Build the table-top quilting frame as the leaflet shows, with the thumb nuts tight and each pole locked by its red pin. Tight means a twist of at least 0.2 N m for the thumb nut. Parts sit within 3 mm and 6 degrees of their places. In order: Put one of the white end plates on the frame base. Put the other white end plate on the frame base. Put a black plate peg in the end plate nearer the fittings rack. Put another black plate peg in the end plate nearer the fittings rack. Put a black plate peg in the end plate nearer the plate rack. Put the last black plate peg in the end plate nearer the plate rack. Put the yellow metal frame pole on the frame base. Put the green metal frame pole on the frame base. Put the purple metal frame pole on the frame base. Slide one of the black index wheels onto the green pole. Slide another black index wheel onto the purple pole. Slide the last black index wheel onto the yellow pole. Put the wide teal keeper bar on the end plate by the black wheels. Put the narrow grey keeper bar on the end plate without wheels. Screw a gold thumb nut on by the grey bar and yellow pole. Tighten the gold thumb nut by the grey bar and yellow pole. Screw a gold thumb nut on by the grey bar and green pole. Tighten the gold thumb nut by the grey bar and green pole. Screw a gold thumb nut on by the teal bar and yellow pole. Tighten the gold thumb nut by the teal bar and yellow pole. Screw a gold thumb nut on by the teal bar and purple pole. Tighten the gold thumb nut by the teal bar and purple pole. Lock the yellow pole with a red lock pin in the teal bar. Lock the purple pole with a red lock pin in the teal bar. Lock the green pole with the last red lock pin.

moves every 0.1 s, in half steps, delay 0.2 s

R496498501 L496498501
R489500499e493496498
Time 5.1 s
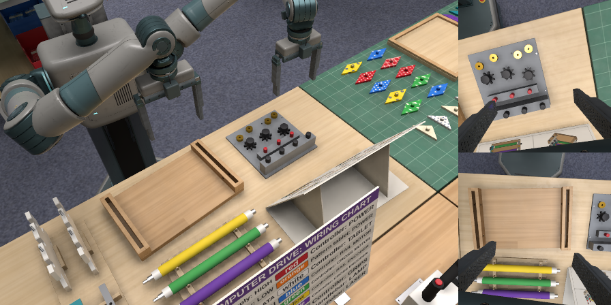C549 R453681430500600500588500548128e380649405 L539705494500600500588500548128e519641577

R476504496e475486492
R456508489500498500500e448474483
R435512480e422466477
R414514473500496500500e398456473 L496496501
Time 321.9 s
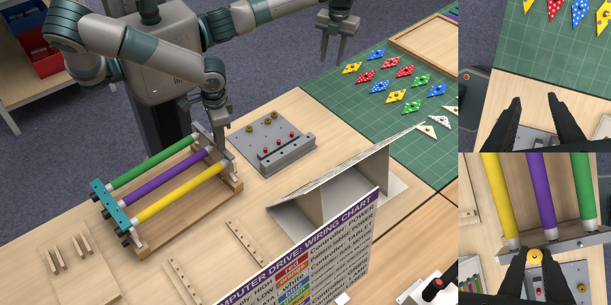C549 R479720447501600500477500597024e402614448 L575712530500600500586500448045e580683606

hold
hold
R496496499500504500500
hold
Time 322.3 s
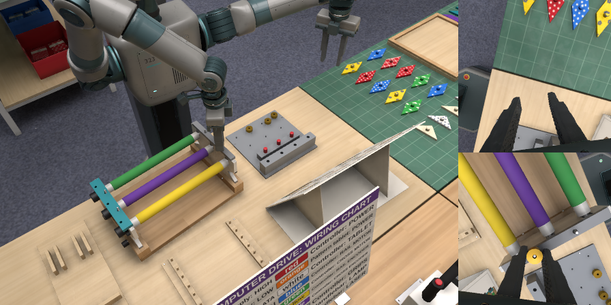C549 R479720447500600500502500600025e408607461 L575712531500600500586500448045e580683606

hold
R499496502500500500515
R499496502500500500510
hold
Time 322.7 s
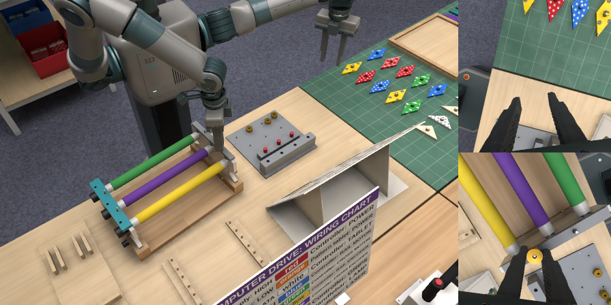C549 R479720447500600500503500600025e408606462 L575712531500600500586500448045e580683605

hold
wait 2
R496494501500494500500
R496486501500488500500
R496480501500482500500
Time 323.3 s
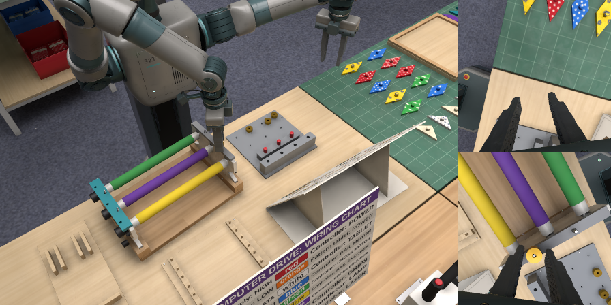C549 R479720447500600500503500600035e408606462 L575712531500600500586500448045e580683605

R498476499500480500500
R496476499500478500500
R496476499500476500500
R497478503499476498500
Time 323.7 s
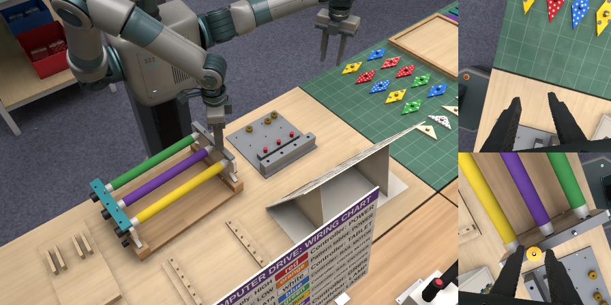C549 R479718447500600500494500600035e407606461 L575712531500600500586500448045e580683605

R499480504500474500500
R503484510500472500500
R504488514500468500500
R507494519500462500500
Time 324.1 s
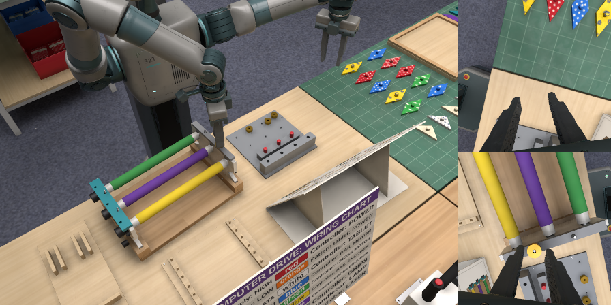C549 R479714447500600500481500598035e404606460 L575712531500600500586500448045e580683605

R508498525500458500505
R511500528500454500500
R512502530499452498497
R510500530499452498500
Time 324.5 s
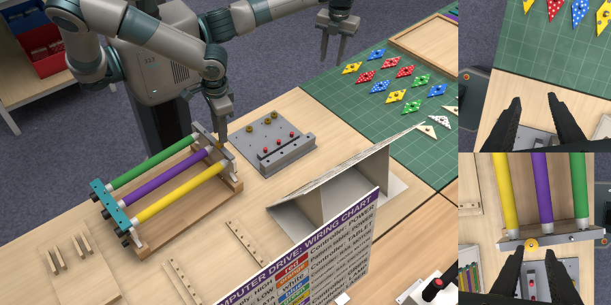C549 R480713450500600500461500592040e404607458 L575712531500600500586500448045e580683605

R510500530500452500500
R510500530500452500500
R512500530500452500500
R512500530500452500500
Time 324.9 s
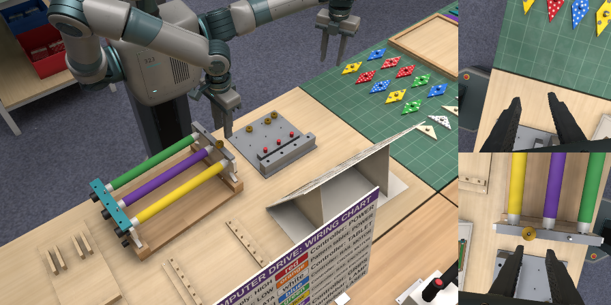C549 R482713455500600500437500578037e405609456 L575712531500600500586500448045e580683605

R512502530500452500500
R512502530500452500500
R512500530499452498500
R512500530502452499500
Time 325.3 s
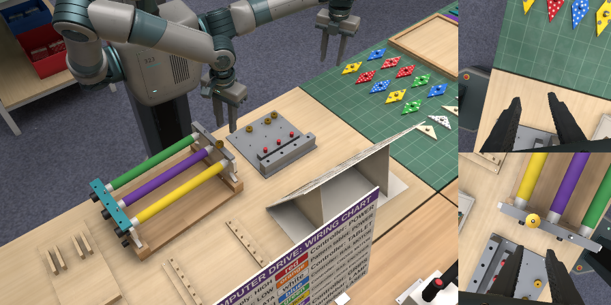C549 R485714460500600500418500557037e407611453 L575712531500600500586500448045e580683605

R509500529500452500500
R511500528500452500500
R511500528499452498504
R510502530502452499500
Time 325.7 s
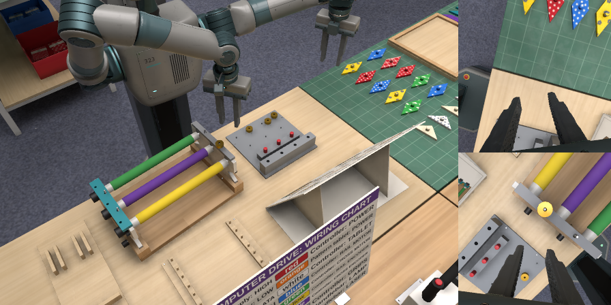C549 R487714464500600500405500532037e409614451 L575712531500600500586500448045e580683605

R508502531502452499497
R508506529500452500500
R510510530499452498500
R510514530499452498500
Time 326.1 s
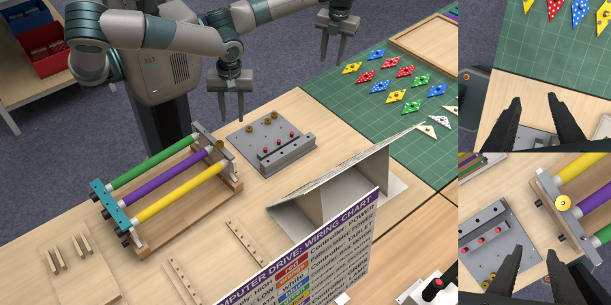C549 R489714469500600500400500505038e412617449 L575712531500600500586500448045e580683605

R510516530500452500500
R510518530500452500500
R510520530500452500500
R509520533500452500500
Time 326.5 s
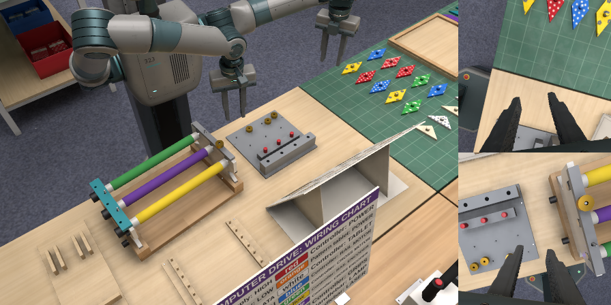C549 R491717474500600500403500477038e415620447 L575712531500600500586500448045e580683605

R509520533500452500500
R509520533500452500500
R510518530502452499500
R510518530502452499500
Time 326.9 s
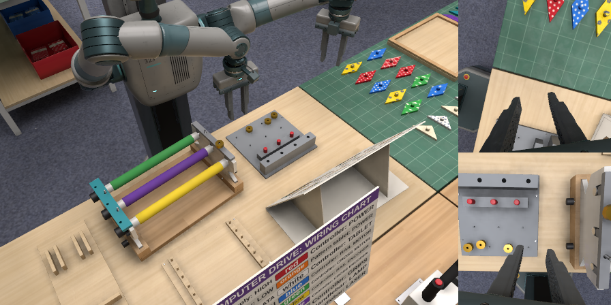C549 R493720479500600500413500451038e420624446 L575712531500600500586500448045e580683605

R510518530501452498500
R510518530499452498500
R510518532499452498500
R510518532500452500500
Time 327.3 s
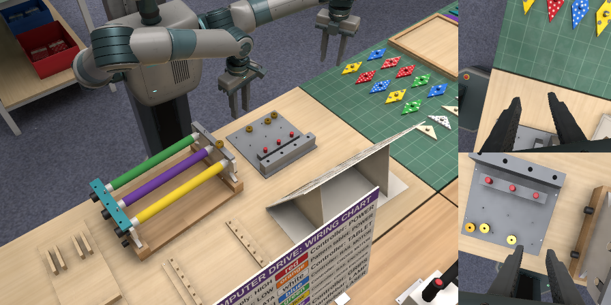C549 R495723484500600500430500429038e425629445 L575712531500600500586500448045e580683605

R510518532500452500500
R510518532500452500500
R510520530500452500500
R508520531500452500500
